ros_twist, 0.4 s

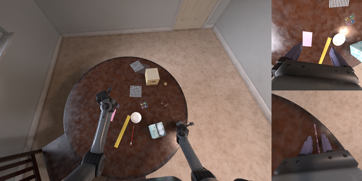R 274 -471 27, 27 -46 -85, -86 -51 0, 32. L 468 165 252, 3 -8 -100, -40 -91 6, 94. Base. Camera 219 -6 1066, 40 -4 -91, -10 -100 0

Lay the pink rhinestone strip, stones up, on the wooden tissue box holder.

right_twist: {linear: {x: 0.000, y: -0.002, z: -0.022}, angular: {x: 0.00, y: 0.00, z: 0.00}}
right_gripper: {position: 0.032}
left_twist: {linear: {x: 0.000, y: 0.000, z: 0.000}, angular: {x: 0.00, y: 0.00, z: 0.00}}
left_gripper: {position: 0.094}
cmd_vel: {linear: {x: 0.000, y: 0.000}, angular: {z: 0.000}}
